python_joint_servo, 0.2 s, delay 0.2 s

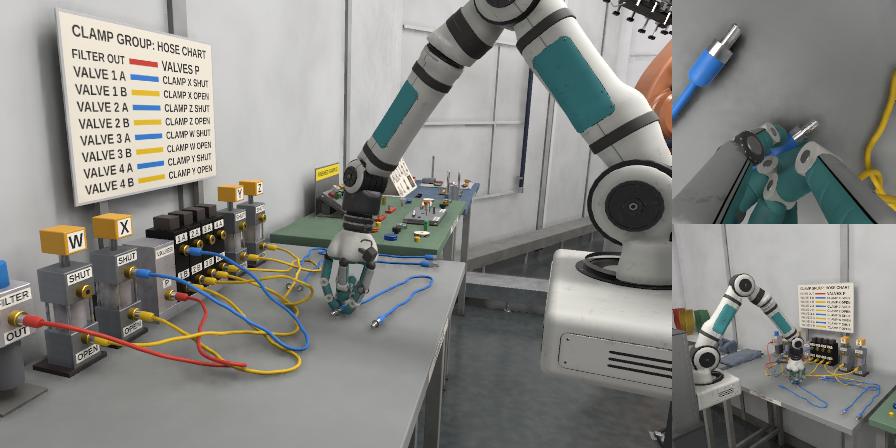R joints 14 28 116 20 36 -16, 535 -68 19, 8 19 -98, 96 -26 3, 14, tips 0 -10 149, -20 6 93, 9 15 148, -9 16 148, 12 4 124. Torso joints 670. Base. Camera 159 806 393, 40 -89 -22, -91 -41 1
arm.servo_j([0.248, 0.489, 2.026, 0.352, 0.623, -0.272])
arm.gripper.move(0.014)
arm.move_thumb(0.000, -0.010, 0.149)
arm.move_index(-0.020, 0.006, 0.093)
arm.move_middle(0.009, 0.015, 0.148)
arm.move_ring(-0.009, 0.016, 0.148)
arm.move_little(0.012, 0.004, 0.124)
torso.move(0.670)
base.move(0.000, 0.000, 0.000)

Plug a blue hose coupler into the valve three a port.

arm.servo_j([0.248, 0.493, 2.028, 0.353, 0.619, -0.273])
arm.gripper.move(0.012)
arm.move_thumb(0.000, -0.028, 0.153)
arm.move_middle(0.007, -0.002, 0.141)
arm.move_ring(-0.007, 0.001, 0.141)
